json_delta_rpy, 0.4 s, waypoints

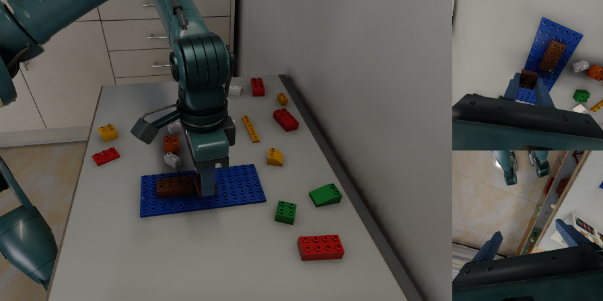R 351 -34 285, 0 0 -100, 0 100 0, 110. L 402 412 75, 0 0 -100, -89 45 0, 30. Base. Camera 691 183 463, -54 52 -66, 68 73 2

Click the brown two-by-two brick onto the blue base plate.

{"left": {"position": {"x": -30.1, "y": 18.8, "z": -24.6}, "rotation": {"roll": 0.2, "pitch": 0.5, "yaw": -5.9}, "grip": 0.20}, "base": {"forward": 0.0, "left": -0.2, "turn_left": 0.0}}
